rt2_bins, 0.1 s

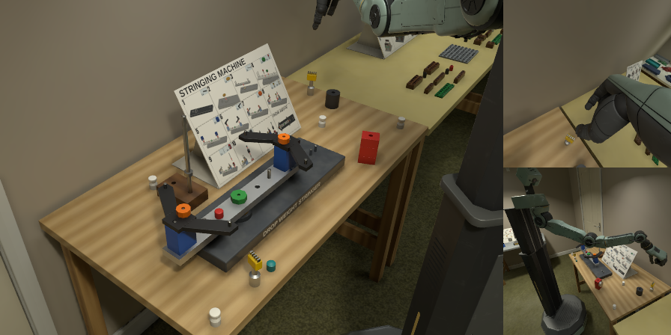R 936 39 284, 9 24 -97, 94 -34 0, 23, tips 20 26 149, 20 86 150, 8 52 89, -14 48 79. Base. Camera -672 580 895, 79 -16 -59, -19 -98 1

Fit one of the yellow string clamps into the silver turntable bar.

0 128 128 121 128 128 128 202 128 128 128 128 128 128 128 128 128 128 128 128 128 128 128
